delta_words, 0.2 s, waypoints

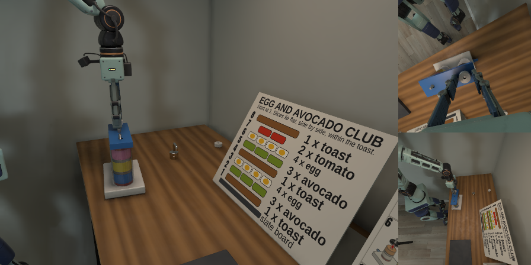R -244 267 861, 0 100 -1, -22 1 98, 42. Base. Camera 452, 0 34 94, 100 -1 0

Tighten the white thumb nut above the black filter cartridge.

R close 24
